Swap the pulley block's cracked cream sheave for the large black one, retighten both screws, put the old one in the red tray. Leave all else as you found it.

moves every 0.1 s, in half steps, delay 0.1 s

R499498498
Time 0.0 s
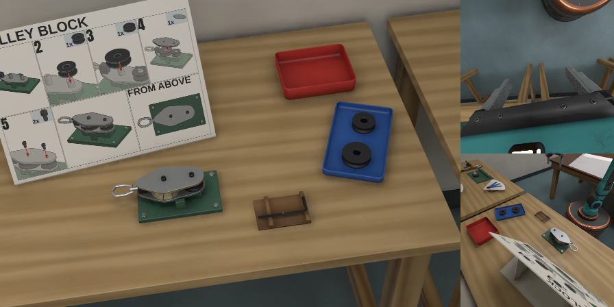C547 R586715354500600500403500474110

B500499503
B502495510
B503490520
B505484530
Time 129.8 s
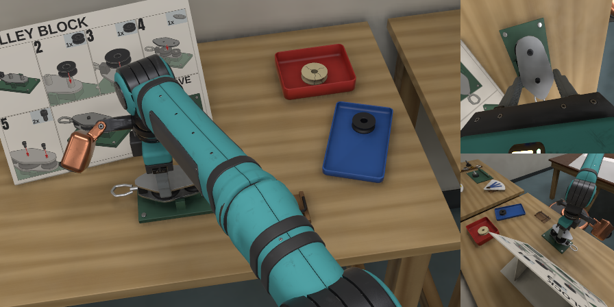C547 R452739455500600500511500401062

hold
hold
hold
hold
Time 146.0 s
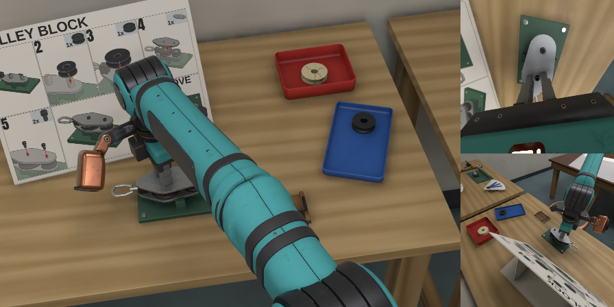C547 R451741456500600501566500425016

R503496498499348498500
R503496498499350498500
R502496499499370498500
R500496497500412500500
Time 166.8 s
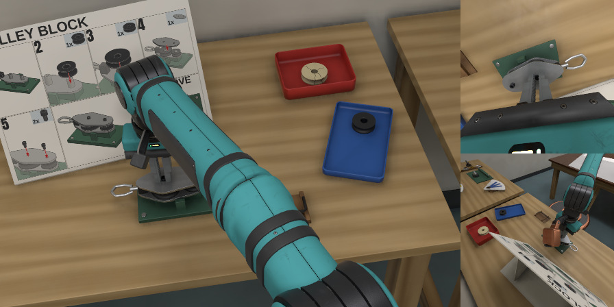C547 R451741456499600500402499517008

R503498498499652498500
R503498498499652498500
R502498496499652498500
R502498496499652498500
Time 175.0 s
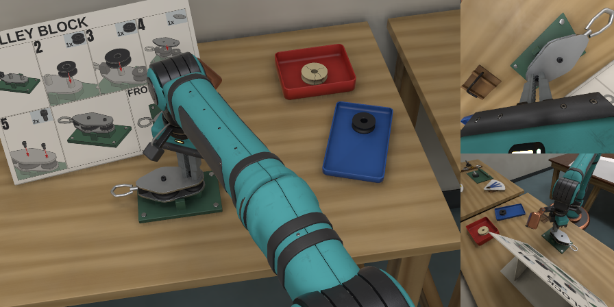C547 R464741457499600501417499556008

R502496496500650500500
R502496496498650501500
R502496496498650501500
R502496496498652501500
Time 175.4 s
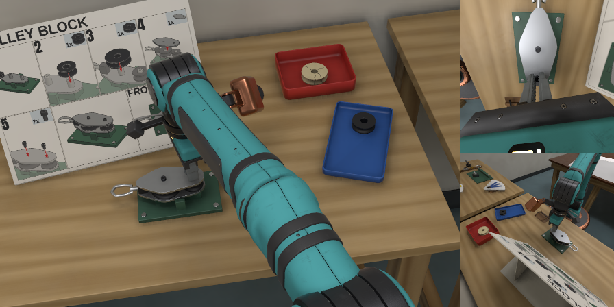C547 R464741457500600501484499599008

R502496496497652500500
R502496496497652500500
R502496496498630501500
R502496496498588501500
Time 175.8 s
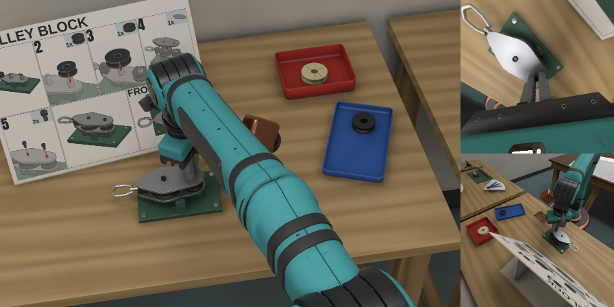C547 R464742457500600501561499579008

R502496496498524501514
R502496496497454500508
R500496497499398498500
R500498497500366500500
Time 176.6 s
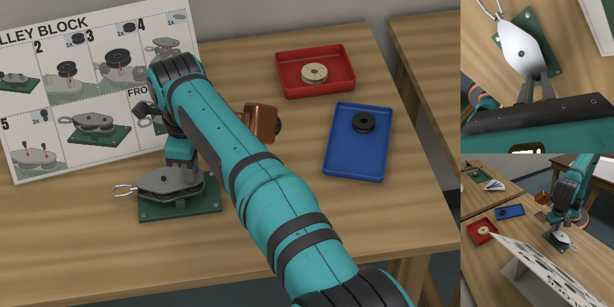C547 R464741457500600500500500600016

R500498497501348502500
R500496497501348502500
R500496497501350502500
R502496499503350500500
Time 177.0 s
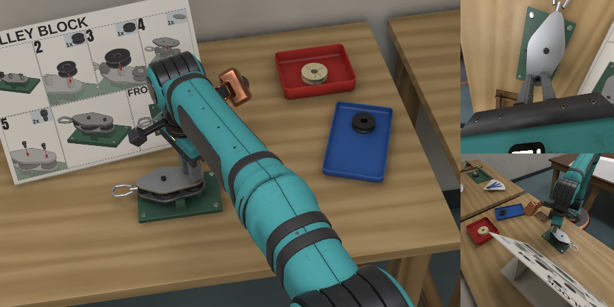C547 R464741457500600499427500568016

R502496499501350502500
R502498499501348502500
R502496496500348500500
R502498496500348500500
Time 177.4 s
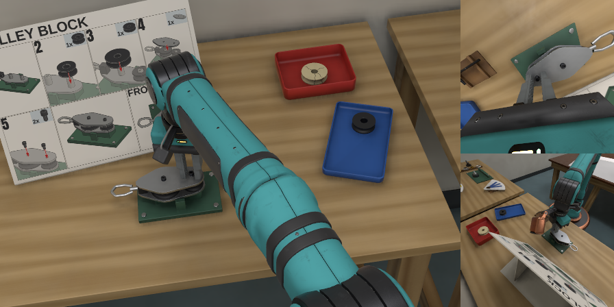C547 R464741457500600500400500494016

R502496496500350500500
R502496499500350500500
R502496499498350501500
R502496499498348501500
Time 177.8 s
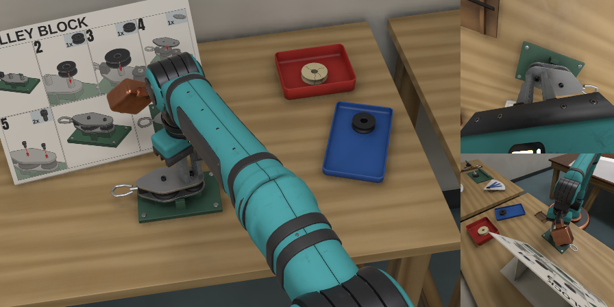C547 R464741457501600500436501423016

R502496499498348501500
R502496499500348500500
R500496497500350500500
R500498497500350500500
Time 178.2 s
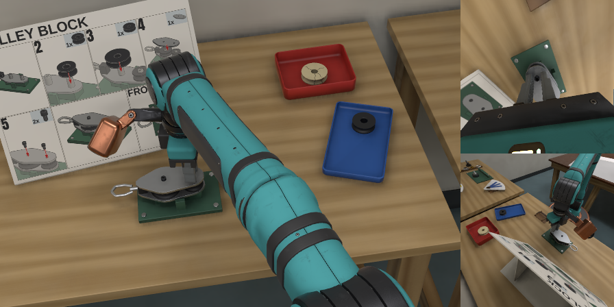C547 R464741457500600501512501401016

R500498497500350500500
R502498499499348498500
R502496499499356498500
R502496499499394498500
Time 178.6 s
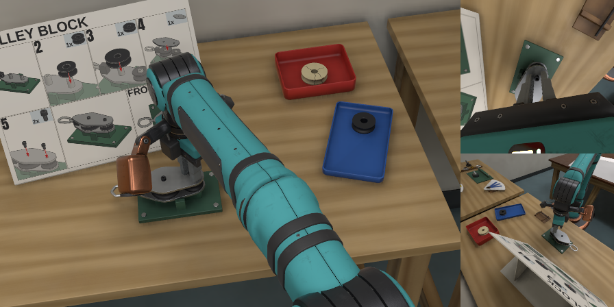C547 R464741457500600501580501441016

R500496497500446500484
R502496496500520500500
R502498496500582500500
R502498496500624500500
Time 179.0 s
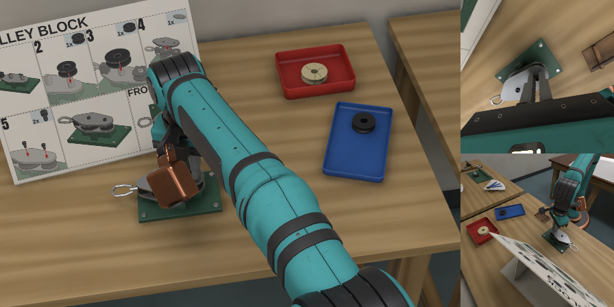C547 R464741457500600500593500463008

R502498496500644500500
R502498496500650500500
R502498496500652500500
R502498496501652502500
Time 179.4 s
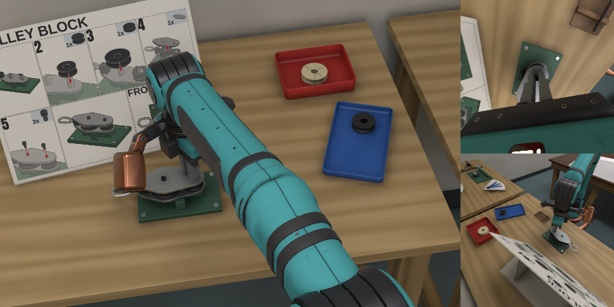C547 R464741457500600500544500410008

R502498496501654502500
R502498496501654502500
R502498496501654502500
R502498496501652502500
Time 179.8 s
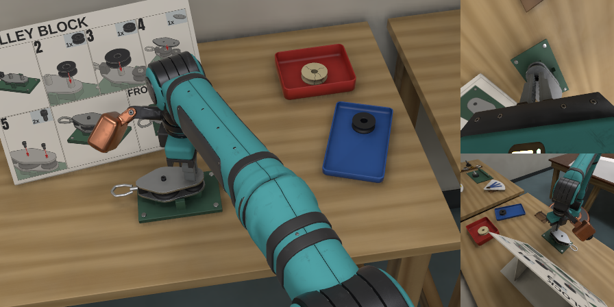C547 R464741457500600500464500407008

R502498496500652500500
R502498496500652500500
R502498496500652500500
R502498496500654500500
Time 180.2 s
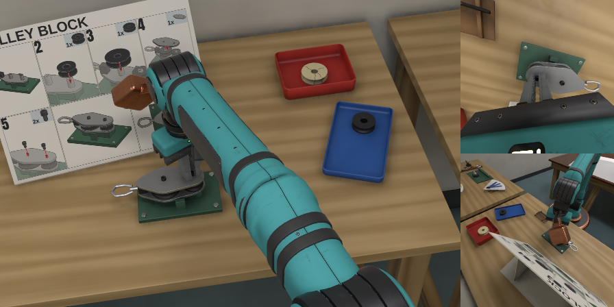C547 R464741457500600500408500462008

R502498496500654500500
R502498496500654500500
R502498496500652500500
R502498496499652498500
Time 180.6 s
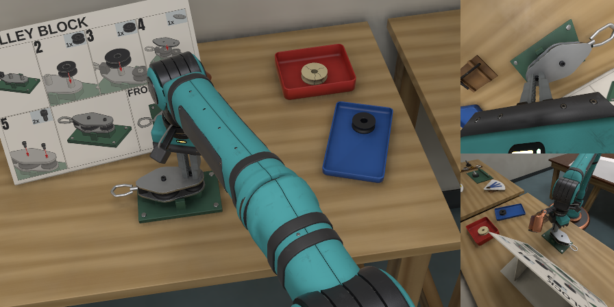C547 R464741457499600500409499541008

R502498496499652498500
R502498496499652498500
R502498496500652500500
R502498496498652501500
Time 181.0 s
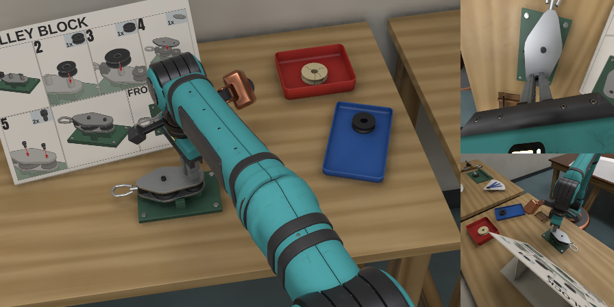C547 R464741457500600501467499595008

R502498496498652501500
R502498496498652501500
R502498496497652500500
R502498496497624500500
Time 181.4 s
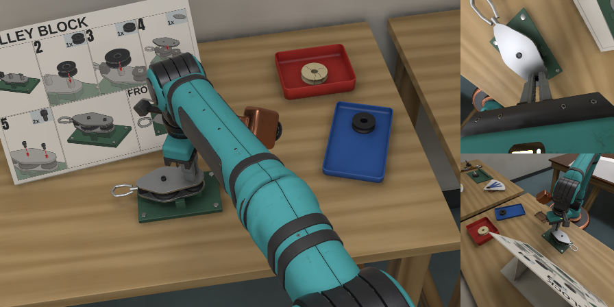C547 R464741457500600501546499589008

R502498496498580501500
hold
R502498496498514501500
hold
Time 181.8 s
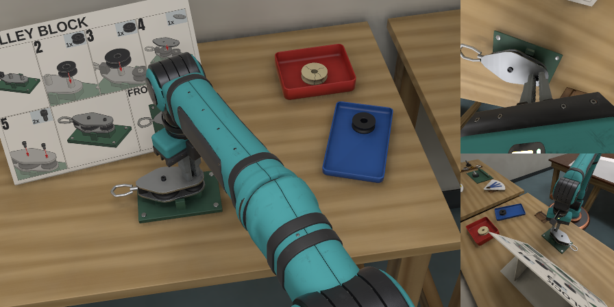C547 R464741457500600501580500560008

hold
R502498496500494500514
R502498496500454500508
R500498497500410500500
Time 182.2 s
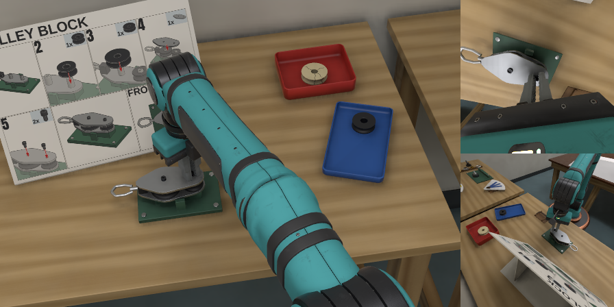C547 R464741457500600500580500560022

R500496497500374500500
R502496499500358500500
R502496499500352500500
R502496499502350499500
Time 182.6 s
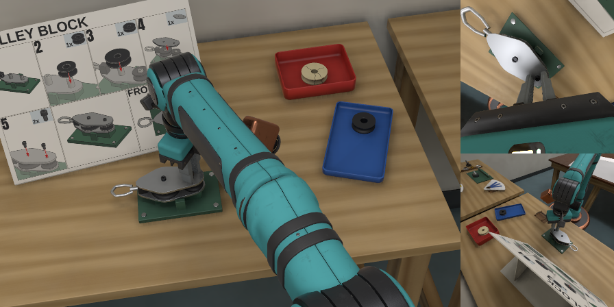C547 R464741457500600500528500596016

R500498497502348499500
R500496497502348499500
R500496497500348500500
R502496499501348502500
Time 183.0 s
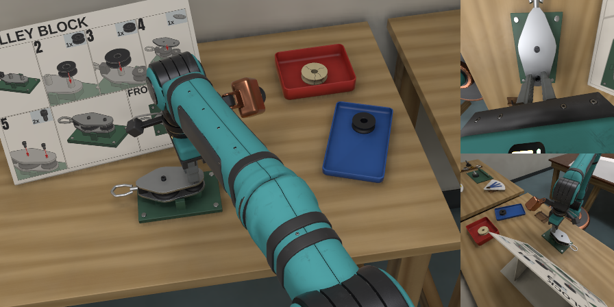C547 R464741457500600500449500586016

R502498499501350502500
R503496498501350502500
R502496496501350502500
R500496497500348500500
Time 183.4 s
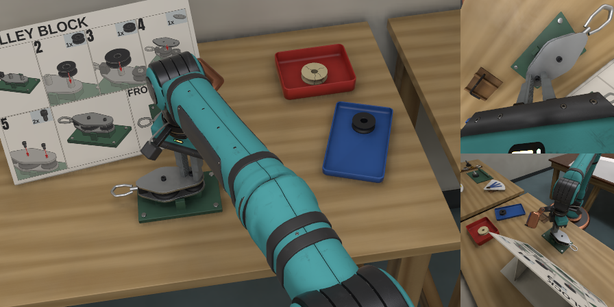C547 R464741457500600500403500523016

R500496497500348500500
R502496499500348500500
R502496499501350502500
R502496499500350503500
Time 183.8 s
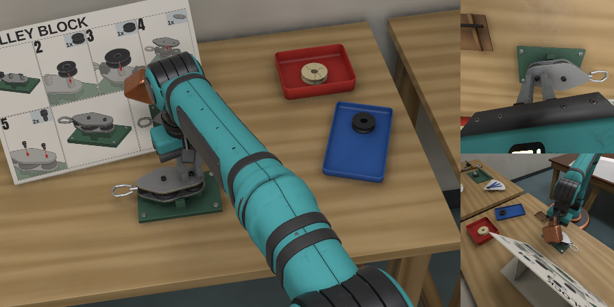C547 R464741457501600500417501444016

R500498497498350501500
R500498497500348500500
R500498497500348500500
R503496498500348500500
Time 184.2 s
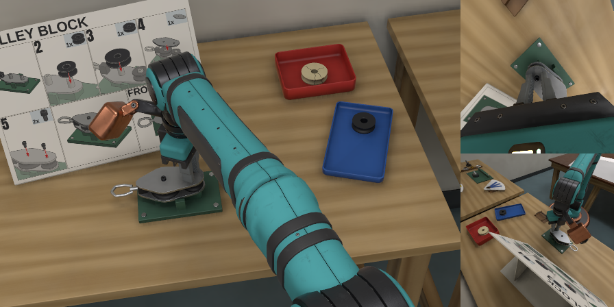C547 R464741457500600500484501401016

R503496498500350500500
R502496499499350498500
R500496497499350498500
R500496497499348498500
